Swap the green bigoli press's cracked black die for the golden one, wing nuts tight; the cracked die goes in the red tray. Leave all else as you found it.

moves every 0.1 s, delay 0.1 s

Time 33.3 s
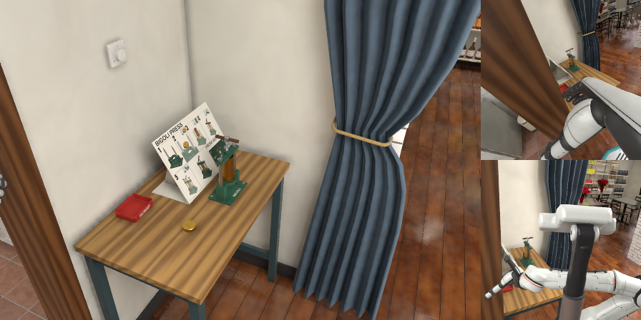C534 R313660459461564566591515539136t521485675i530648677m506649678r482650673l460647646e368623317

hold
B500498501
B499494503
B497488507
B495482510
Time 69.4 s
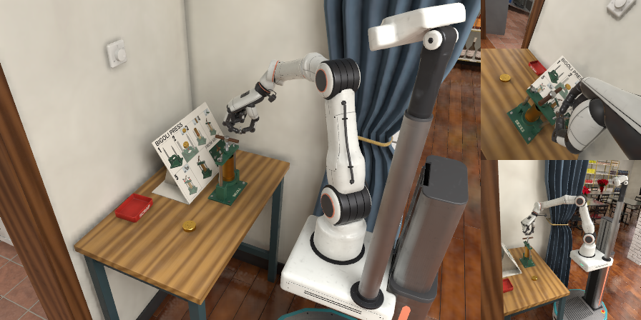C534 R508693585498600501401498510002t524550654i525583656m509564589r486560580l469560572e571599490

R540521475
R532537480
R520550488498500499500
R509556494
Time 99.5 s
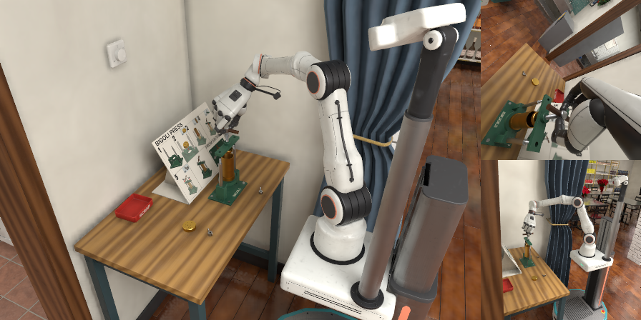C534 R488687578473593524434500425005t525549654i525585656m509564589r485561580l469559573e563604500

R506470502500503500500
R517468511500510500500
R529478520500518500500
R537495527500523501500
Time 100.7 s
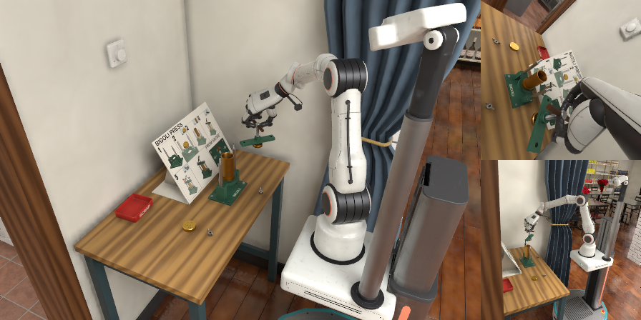C534 R524702605495594534400498493004t525549654i525585656m509564589r485561580l469559573e573602498

R510552505502506500500
R505549501501503500500
R502544499501501499500
R501537498
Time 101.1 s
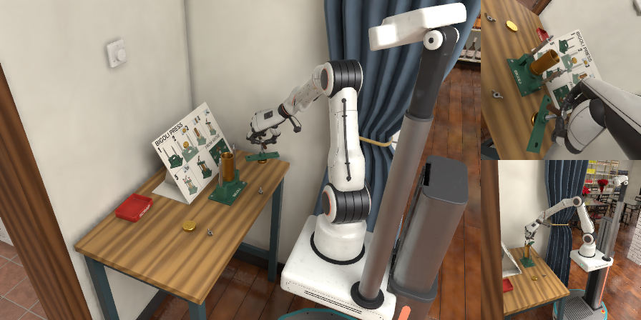C534 R528725608499594534400498502004t525549654i525585656m509564589r485561580l469559573e573606508

R500531497
R500522497501500500500
R500517497t501517492i504481489
R500509498
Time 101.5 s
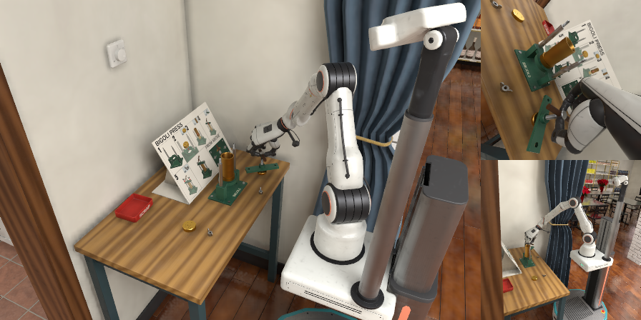C534 R528738608499594535400498502004t525549654i525585656m509564589r485561580l469559573e572610513

R500505498
hold
hold
R500501498
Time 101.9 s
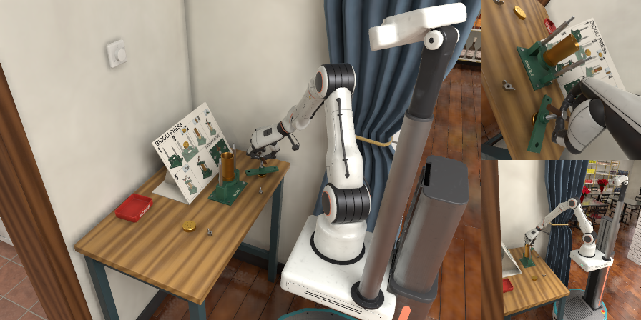C534 R528740608499593536400498502004t525549654i525585656m509564589r485561580l469559573e572610514

hold
R500502498t501513495i502486493
R500501498t501504498i501495498
R500499498t500499500i500501500
Rt500499500
R500498499t500499500i500502500
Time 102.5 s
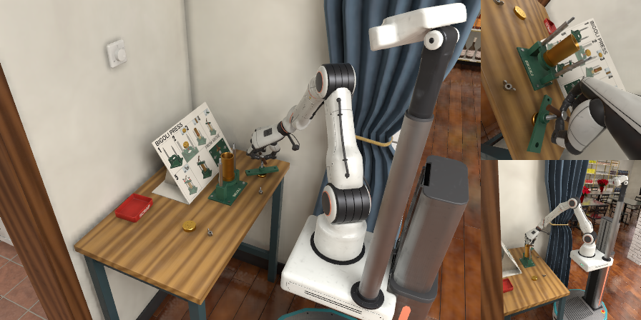C534 R528739608499593535400498502008t524547654i525587656m509564589r485561580l469559573e572610514

R500496499t500499500i500502500
R500493499t500495501i499506500m500499502r500499502l500499502
R500482499t500489500i499509500m500499508r500500505l500500504
R500470499t500489501i499508500m500499508r500498505l500499505
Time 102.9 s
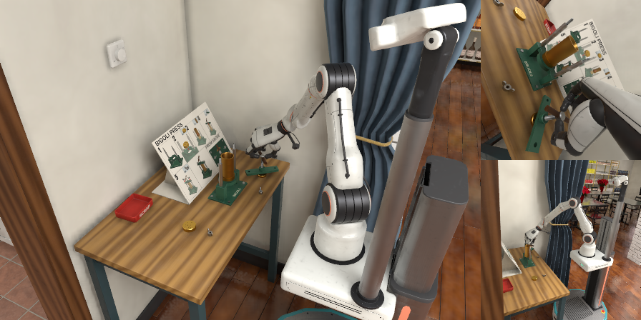C534 R528736608499593536400498502016t524541655i524593656m509563592r485560582l468558575e572609512

R497457497t499494500m499500509r501495506l501500505
R493449493501500500500t499500500m499499507r501497506l502497505
R484448486502499500500t499496502i499506503m500499506r500498505l502497504
R476454479502498500500t497491511i497511513m500499504l501498504
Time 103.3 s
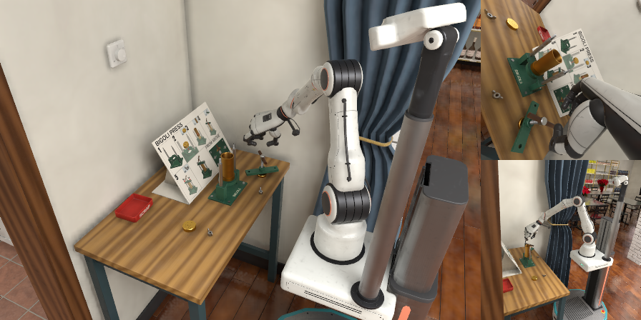C534 R524716605499593538400498501025t523534655i524599657m509562603r486556590l470556581e573602499

R467463473503498499500t497489516i498507513r500500503
R461472469504498499500t496494512l500500502
R457478466505497499500t497496506i500503504r500501502
R457482465505496500500t500499501i500504503
